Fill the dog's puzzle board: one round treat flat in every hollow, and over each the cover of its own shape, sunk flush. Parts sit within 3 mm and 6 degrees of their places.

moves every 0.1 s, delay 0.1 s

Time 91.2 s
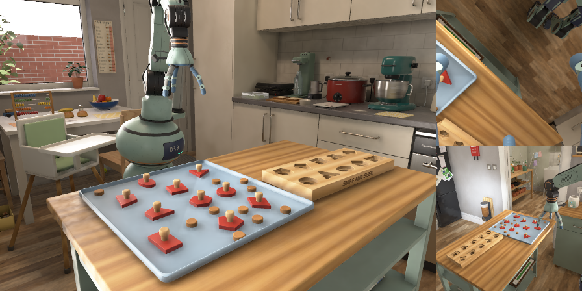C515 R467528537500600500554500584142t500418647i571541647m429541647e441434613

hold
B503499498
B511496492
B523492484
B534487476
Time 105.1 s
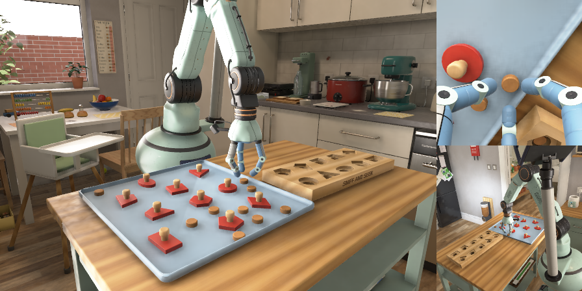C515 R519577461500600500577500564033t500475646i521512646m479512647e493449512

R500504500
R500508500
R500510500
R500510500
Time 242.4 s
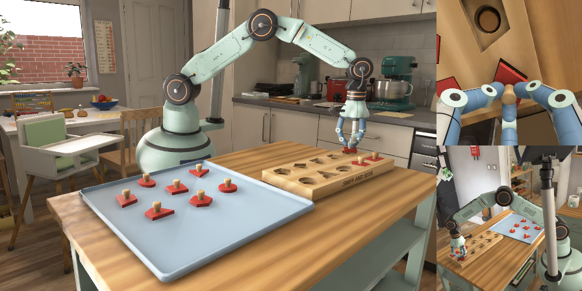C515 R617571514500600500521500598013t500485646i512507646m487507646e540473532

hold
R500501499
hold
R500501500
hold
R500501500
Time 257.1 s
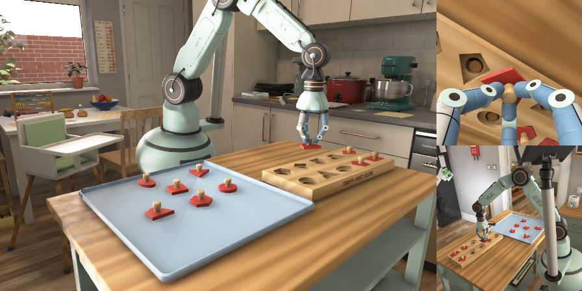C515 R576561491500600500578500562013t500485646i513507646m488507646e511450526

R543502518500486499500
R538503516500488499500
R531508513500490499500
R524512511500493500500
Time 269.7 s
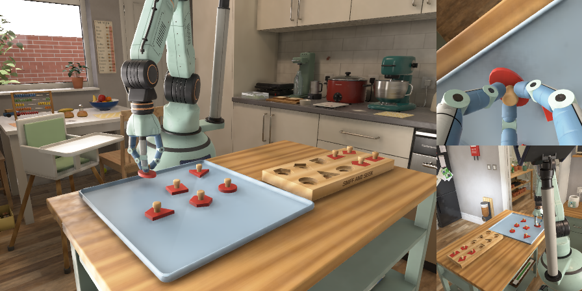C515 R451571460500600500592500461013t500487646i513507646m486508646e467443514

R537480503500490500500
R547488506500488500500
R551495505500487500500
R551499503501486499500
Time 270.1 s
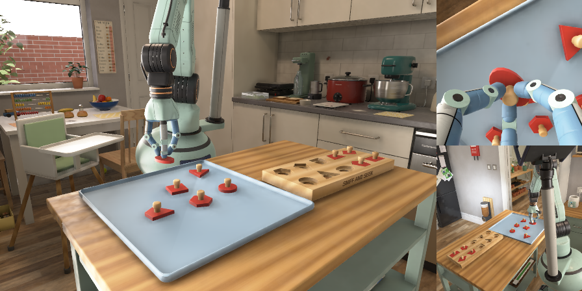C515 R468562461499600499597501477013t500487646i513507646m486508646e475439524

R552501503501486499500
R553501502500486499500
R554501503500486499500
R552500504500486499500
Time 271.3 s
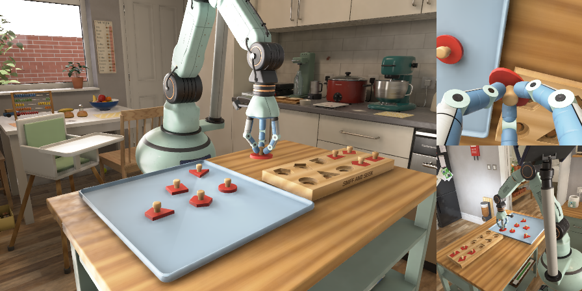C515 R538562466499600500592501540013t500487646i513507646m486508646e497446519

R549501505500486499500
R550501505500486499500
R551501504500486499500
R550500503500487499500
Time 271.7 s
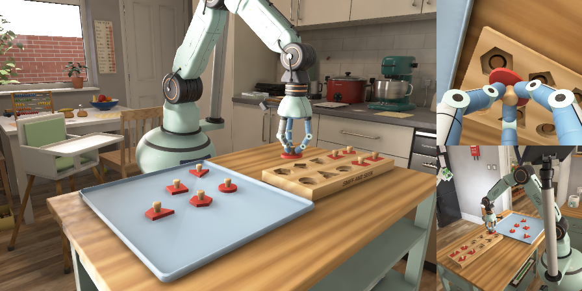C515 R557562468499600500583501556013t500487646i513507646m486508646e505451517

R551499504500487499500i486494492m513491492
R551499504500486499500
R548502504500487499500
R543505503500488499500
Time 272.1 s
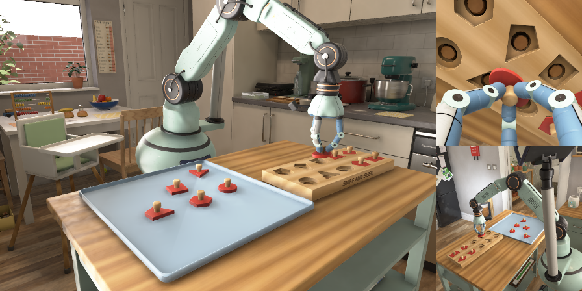C515 R582562469499600500568501574013t500487646i512507646m486508646e521462515

R533509503500491499500
R523513503500494499500
R513514502500496499500
R505513500
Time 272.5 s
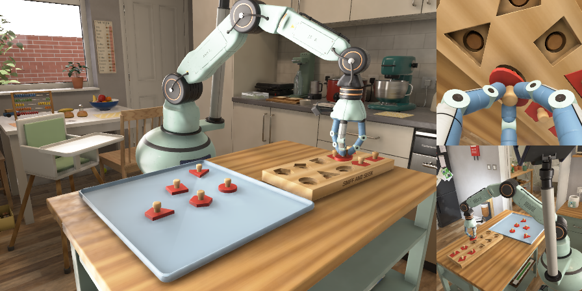C515 R595567471500600500558500581013t500487646i512507646m486508646e528470513

R501509500
R500506500
R500504500
R500503500
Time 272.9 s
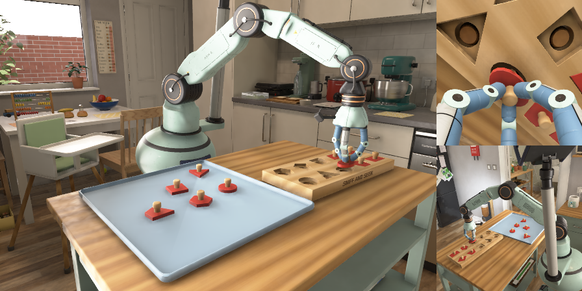C515 R596570471500600500557500582013t500487646i512507646m486508646e529472513

R500502500
R500501500
R500501500
R500501499
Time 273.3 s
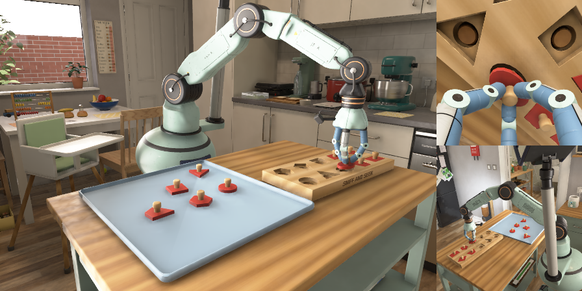C515 R596571471500600500558500582013t500487646i512507646m486508646e529472513

hold
hold
Ri487493493
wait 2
R499500500500501500500
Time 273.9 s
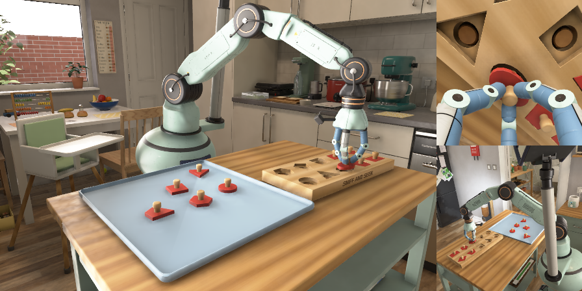C515 R596571470500600500558500582013t500487646i512507646m486508646e529472513

R498501501
hold
hold
R500501500
hold
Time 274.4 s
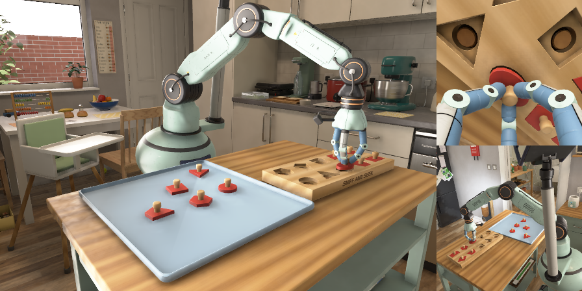C515 R595571471500600500558500581013t500487646i512507646m486508646e529472513

hold
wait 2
R500501500
R500502500
R500502500
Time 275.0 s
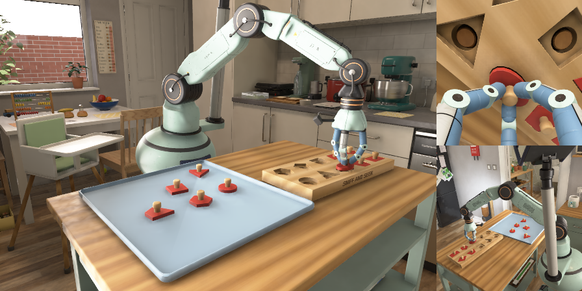C515 R595572471500600500558500581013t500487646i512507646m486508646e529472513

R500503500
R499504500
R499505500
R499504500
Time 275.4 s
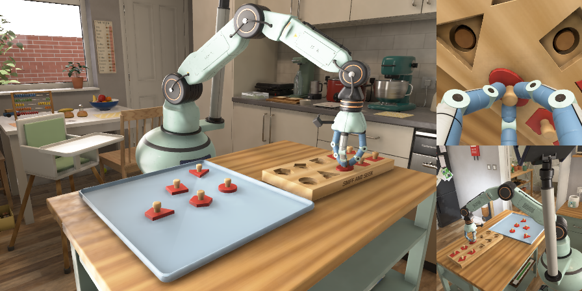C515 R595574471500600500558500581013t500487646i512507646m486508646e529472513

R500503500
R500502500
R500502500
hold
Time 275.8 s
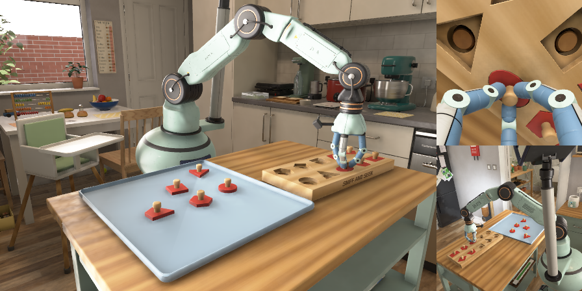C515 R595575471500600500558500581013t500487646i512507646m486508646e529473512

hold
Rt500508496i491495495m511494494
Rt500503499i497498499m504498499
Rt500499500i501501500m499500500
Rt500497500i503501500m497501500
Rt500495500i504502500m496502500
Rt500489500i508505500m492505500
Rt500491500i506504500m494504500
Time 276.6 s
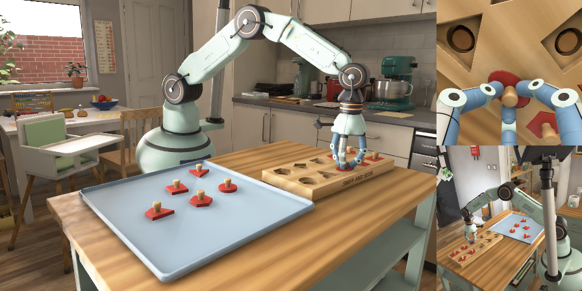C515 R595575471500600500558500581021t500482647i516509646m483509647e530473512

Rt500495500m497502500
hold
Rm501500500
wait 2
R500494500
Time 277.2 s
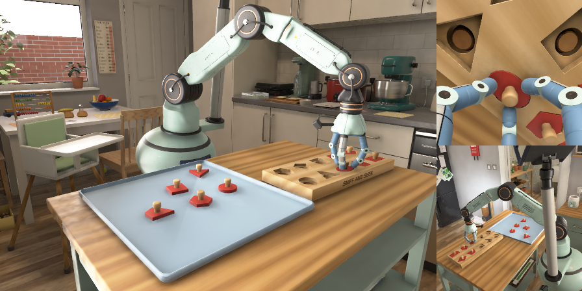C515 R595575471500600500558500581033t500475647i521513646m479512647e530473512

R500487501
R496481500
R489479498500501500500
R476484495
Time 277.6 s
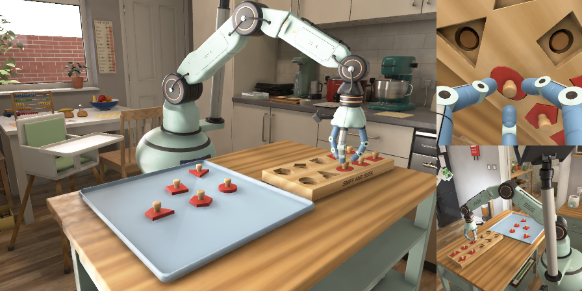C515 R594569471500600500558500581033t500475647i521513646m479512647e528470513

R463489492500502500500
R456494490500502500500
R452497489500502501500
R450499490500503501500
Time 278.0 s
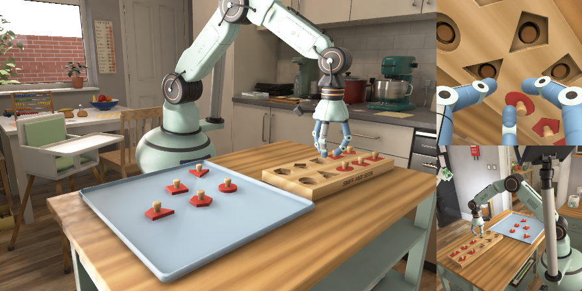C515 R577565467501600500561500580033t500475647i521513646m479512647e518461514

R451499490500503501500
R450500491500503501500
R448501491
R448500491500502500500
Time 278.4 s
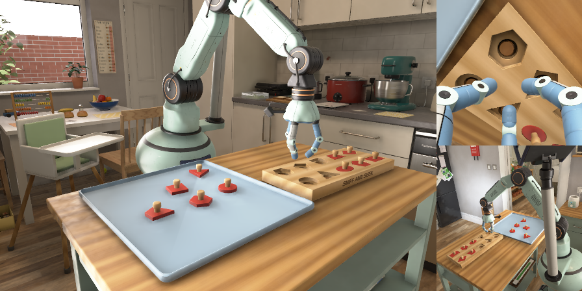C515 R553565463500600500564500577033t500475647i521513646m479512647e504452515

R448499491500503500500
R449499492500503501500
R448499491500503501500
R451500491500502501500
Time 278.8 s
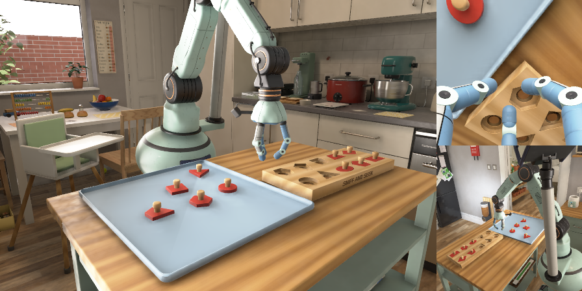C515 R533564459501600500567500574033t500475647i521513646m479512647e496448516

R451500491500502501500
R450500490500503501500
R449499489500503501500
R448500489500503501500
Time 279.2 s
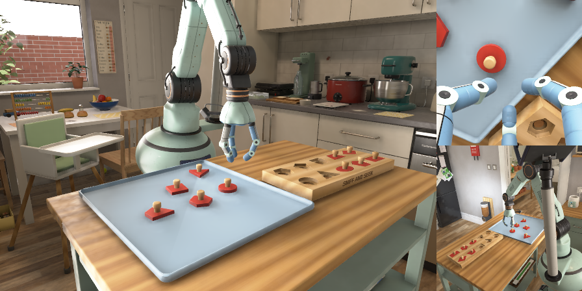C515 R511564455501600500570500572033t500475647i521513646m479512647e488445517

R449501490500502501500
R450501490500502501500
R452501490500503501500
R455504490
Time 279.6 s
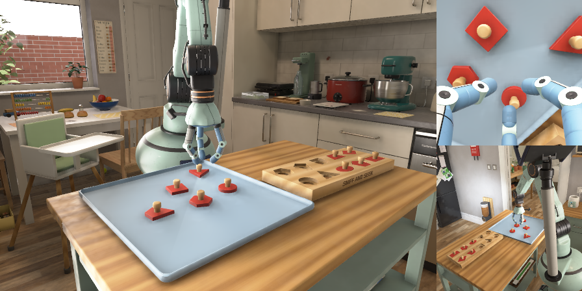C515 R489564451501600500572499569033t500475647i521513646m479512647e481444515

R460509491500502501500
R471515494
R483517498
R494515500
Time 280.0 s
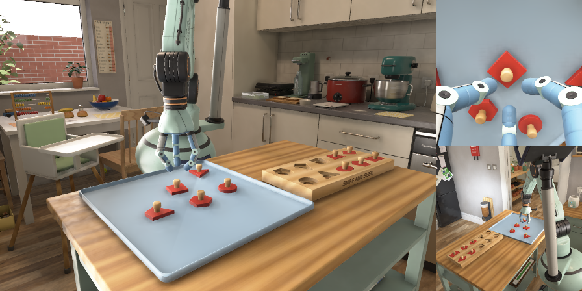C515 R474569448501600501574499567033t500475647i521513646m479512647e475446511

R499512501
R500507501
hold
hold
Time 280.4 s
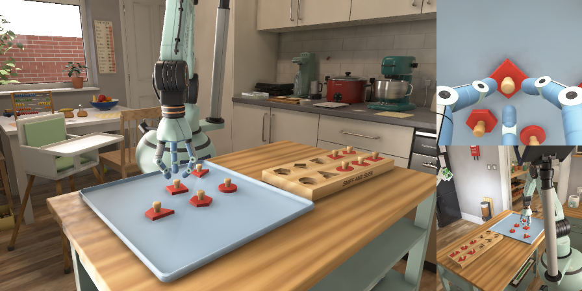C515 R473574448500600500574500567033t500475647i521513646m479512647e475447508

hold
R501504499
R501509498
R501512498
R501512500
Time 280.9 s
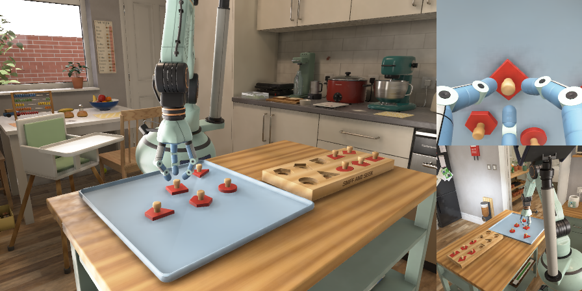C515 R473575448500600500574500567033t500475647i521513646m479512647e475448506

R501509500
R501505500
R500502500
hold
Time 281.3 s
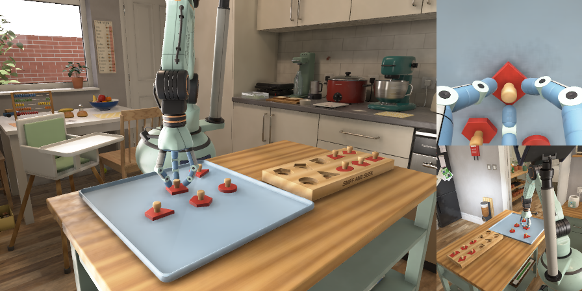C515 R473579448500600500574500567033t500475647i521513646m479512647e475450504

hold
Rt500505500i496498500m504497500
hold
Rt500505500i496497500m504497500
Rt500505500i496497500m505498500
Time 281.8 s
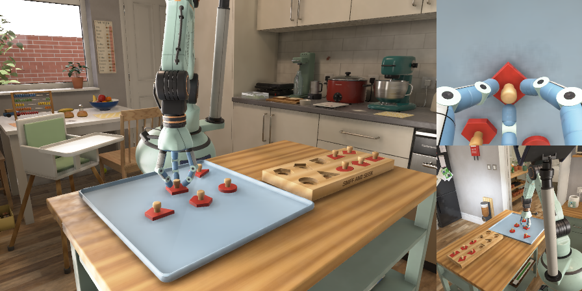C515 R473579448500600500574500567027t500479647i519511646m481511647e475450503

Rt500505500i496497500m505498500
Rt500505500i496498500m505498500
Rt500505500i496498500m505497500
Rt500501500i499500500m501499500
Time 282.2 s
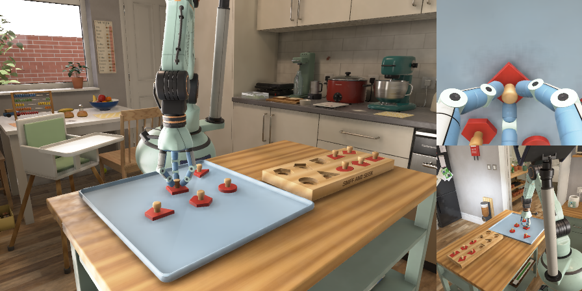C515 R473579448500600500574500567016t500485647i514508647m486508647e475450504

Rt500505497i494497497m506496496
Rt500509495i489494494m511493493
Rt500511494i486492492m514491491
hold
